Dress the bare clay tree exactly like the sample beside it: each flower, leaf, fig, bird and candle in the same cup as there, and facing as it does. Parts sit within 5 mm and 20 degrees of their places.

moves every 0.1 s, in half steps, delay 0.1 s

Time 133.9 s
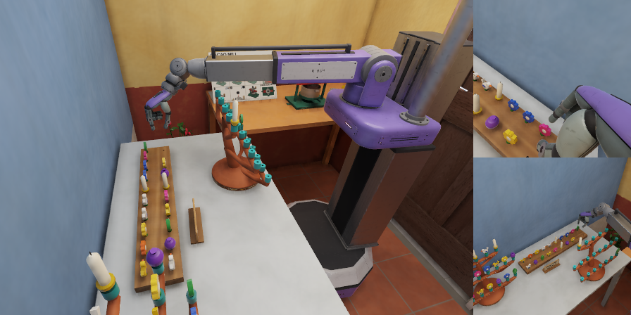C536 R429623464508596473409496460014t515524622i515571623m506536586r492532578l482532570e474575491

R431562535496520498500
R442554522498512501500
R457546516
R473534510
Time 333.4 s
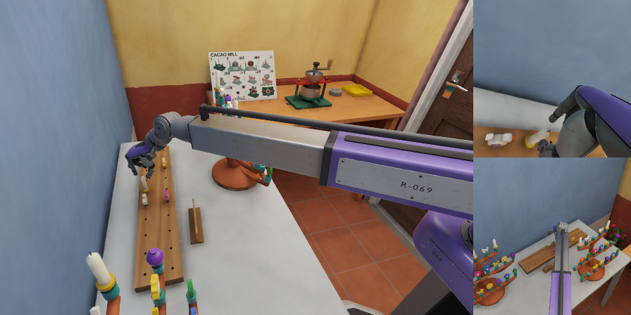C536 R427638411497600501403497524014t515525621i515571623m506536587r492532578l482533571e479585396

hold
R503498500
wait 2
R500520497
R500540497t500504501i500496500
R500546497
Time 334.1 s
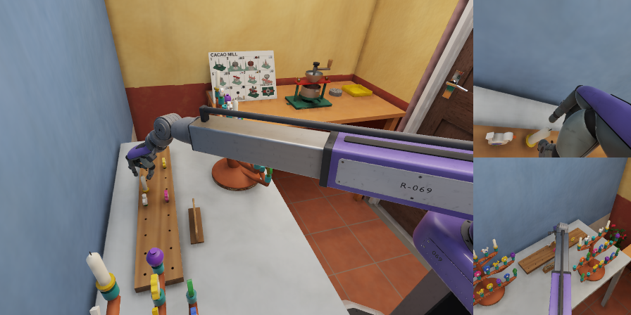C536 R427640411497600501403497524014t515525621i515571623m506536587r492532578l482533571e479587396

R502536499i500495500
R504528499t500505500i500495500
R504516499t500505499i501495499
R504508499t500505499i501495499
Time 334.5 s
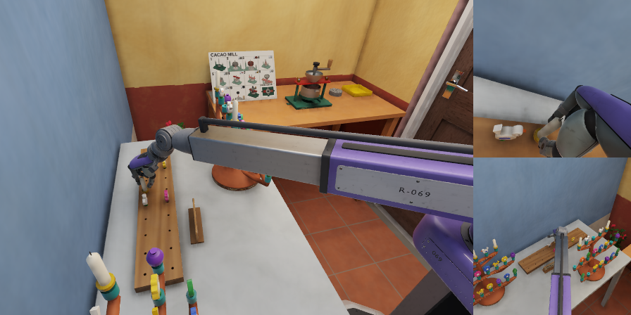C536 R427648411497600501403497524007t515529622i515565623m506536587r492532578l482533571e479594396

Rt500505500i500502500
Ri499505500
Rt500503500i499506500
Rt500504500i500505501
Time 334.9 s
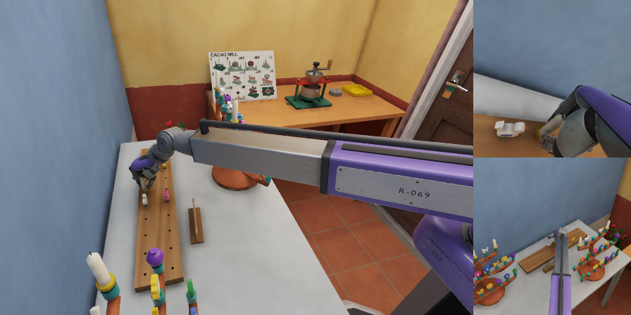C536 R428650411497600501403497524001t515535622i515566622m506536587r492532578l482533571e479595396

Rt500504500i500505501
Rt500504500i500504500
Rt500504498i500494499m500500499r500499499l501500500
Rt501510496i501487498m500499496r500499496l501499497
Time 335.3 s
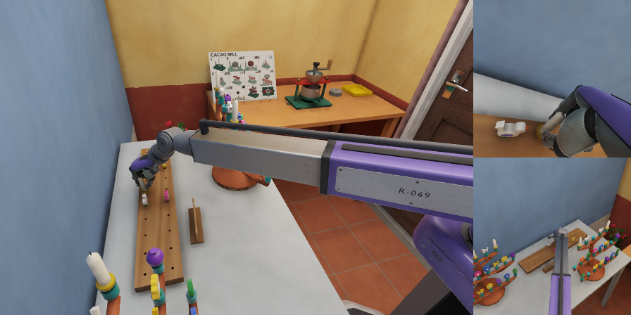C536 R428650411497600501403497524001t515538622i515572623m506536587r492532578l482533571e479595396

Rt502514494i502483497m500498496l501499496
Rt502514494m500498496r500499496l502499496
Rm500498496r500499496l502500496
Rm500498496r500499496l502500496
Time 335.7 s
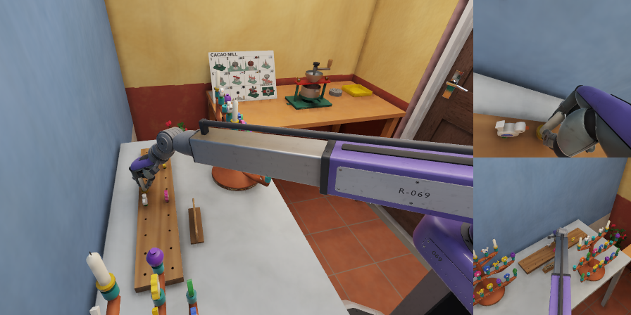C536 R428650411497600501403497524000t515540621i515565622m506536584r492531575l483531567e479596396

R500492500m500498496r500499496l501499496
R500484500m500498496r500499496l500499496
R501474502
R503466500m500499496r500499496l500500497
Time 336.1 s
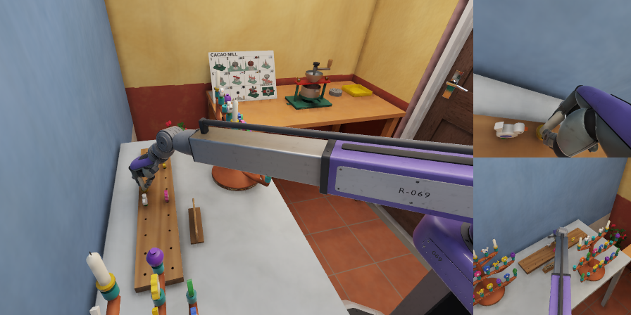C536 R427649411497600501403497524000t516541621i515565622m506534581r492529571l483530561e479595396

R508456501m501499496r500499496
R516444501
R527430503m500499496r500500496l501501499
R539414506
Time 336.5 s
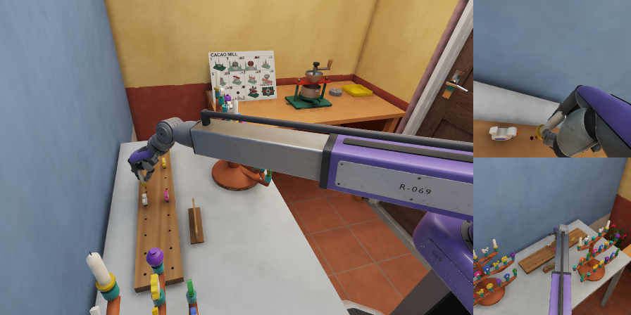C536 R429639411497600501403497524000t516541621i515565622m507534578r492528566l483530558e482584396

R550404511m500499496
R554400510499502498500m500499496r500500497
R559400510
R565402512t501513495m500500496
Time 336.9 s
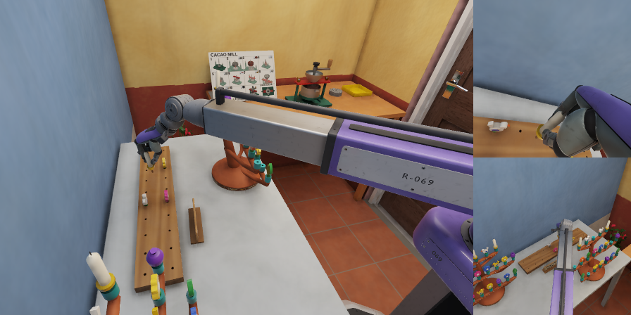C536 R438622413497600501403497525000t516541621i515565622m507533574r492529565l483531557e489571397

R571406523
R574416538
R578424550
R582430552499502498500
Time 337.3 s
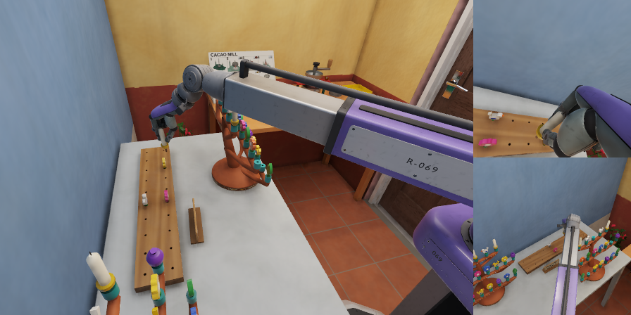C536 R454601419497600501403497525000t515541621i515566622m507533570r492528564l483531557e506552402

R583434551
R586436551
R585436553
R586438554
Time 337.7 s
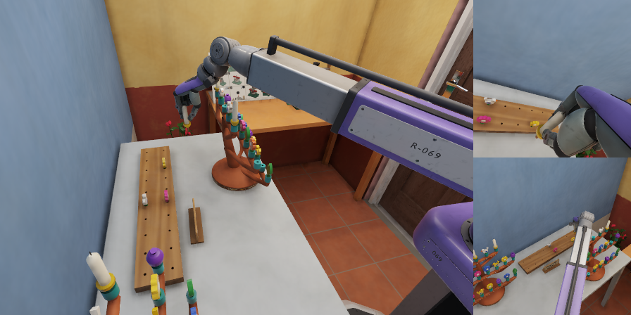C536 R469589428497600500404497526000t515541621i515566622m507533570r492528564l483531556e517543409

R583444554
R579448549
R572454542500502497500
R558462532
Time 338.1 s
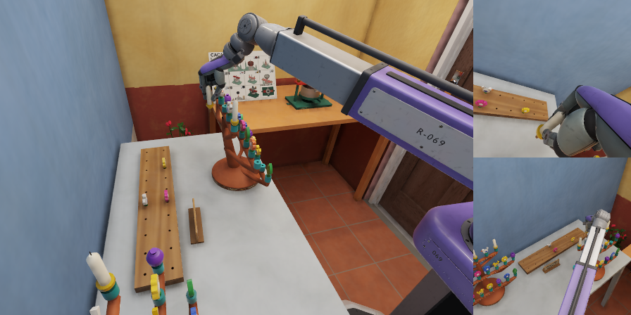C536 R486578439498600500404498526000t515541621i515566622m507533570r492528564l483531557e532533417

R541476522
R529492513
R518500504
R508502501
